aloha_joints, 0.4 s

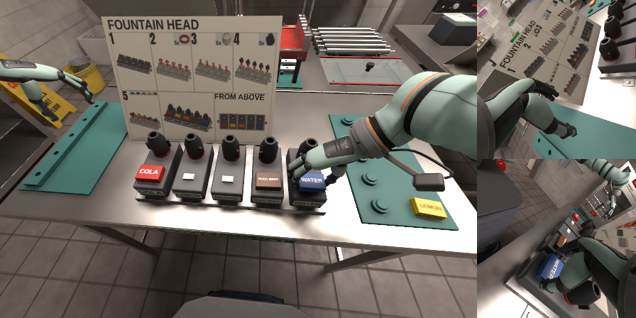R joints 73 70 -41 127 126 -80 4, 417 -112 79, 0 0 -100, 1 100 0, 45, tips 12 9 105, 18 67 105, 4 68 105. L joints 38 100 -7 95 137 -79 1, 526 415 154, 0 -1 -100, -82 58 -1, 63, tips 13 -1 105, 18 -77 106, 4 -77 105. Torso joints 129. Base. Head 5 37. Camera 226 9 403, 59 7 -81, 9 -100 -2
[0.663, 1.744, -0.118, 1.665, 2.388, -1.384, 0.024, 0.79, 0.013, -0.001, 0.105, 0.018, -0.077, 0.106, 0.004, -0.077, 0.105, 1.269, 1.226, -0.709, 2.222, 2.206, -1.389, 0.074, 0.56, 0.012, 0.009, 0.105, 0.018, 0.067, 0.105, 0.004, 0.068, 0.105, 0.129, 0.000, 0.000, 0.000, 0.090, 0.648]

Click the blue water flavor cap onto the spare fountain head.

[0.677, 1.738, -0.127, 1.663, 2.383, -1.391, 0.029, 0.78, 0.013, 0.000, 0.105, 0.018, -0.077, 0.106, 0.004, -0.077, 0.105, 1.238, 1.216, -0.719, 2.224, 2.168, -1.373, 0.058, 0.39, 0.013, 0.025, 0.102, 0.017, 0.056, 0.104, 0.004, 0.061, 0.104, 0.129, 0.000, 0.000, 0.000, 0.089, 0.648]
